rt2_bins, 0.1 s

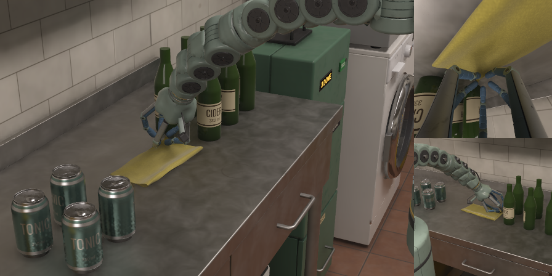R 753 -48 24, 50 -40 -77, 81 -10 58, 25, tips 0 -18 191, 17 -6 191, 11 15 191, -11 15 191, -18 -6 191. Camera -25 1277 711, 40 -82 -41, -90 -44 0

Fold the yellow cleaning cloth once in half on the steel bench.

0 131 125 128 128 128 128 219 128 128 128 128 128 128 128 128 128 128 128 128 128 128 128
